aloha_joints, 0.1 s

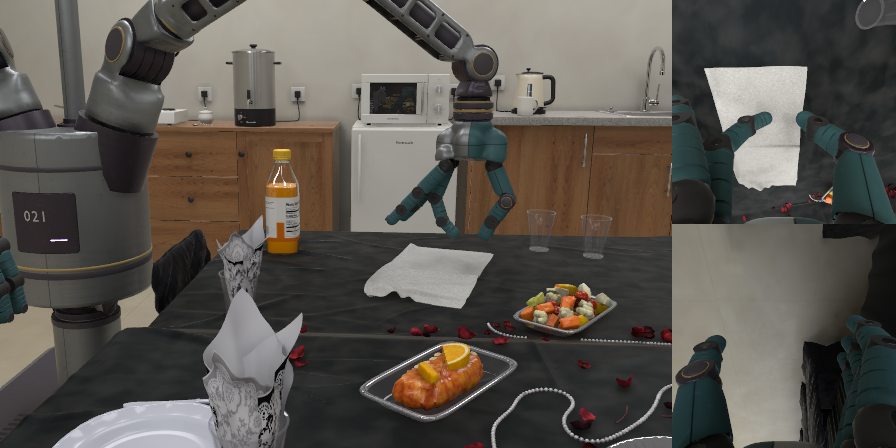R joints -20 63 5 76 -29 52 -48, 742 125 48, 0 0 -100, 0 100 0, 202, tips 0 -119 232, 37 116 235, 0 116 235, -37 116 235. L joints 49 45 -53 79 43 54 146, 157 959 39, 0 1 -100, 29 96 1, 41, tips 0 36 232, 37 -157 213, 0 -33 234, -37 -164 207. Torso joints 26. Camera 1581 775 364, -97 -7 -22, -8 100 0
[0.861, 0.781, -0.932, 1.378, 0.746, 0.943, 2.545, 0.20, 0.000, 0.036, 0.232, 0.037, -0.157, 0.213, 0.000, -0.033, 0.234, -0.037, -0.164, 0.207, -0.344, 1.100, 0.081, 1.331, -0.506, 0.914, -0.832, 1.00, 0.000, -0.119, 0.232, 0.037, 0.116, 0.235, 0.000, 0.116, 0.235, -0.037, 0.116, 0.235, 0.026]

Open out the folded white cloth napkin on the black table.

[0.877, 0.811, -0.911, 1.383, 0.771, 0.906, 2.539, 0.21, 0.000, 0.036, 0.232, 0.037, -0.164, 0.207, 0.000, -0.034, 0.234, -0.037, -0.164, 0.207, -0.344, 1.100, 0.081, 1.331, -0.506, 0.914, -0.833, 1.00, 0.000, -0.119, 0.232, 0.037, 0.116, 0.235, 0.000, 0.116, 0.235, -0.037, 0.116, 0.235, 0.026]
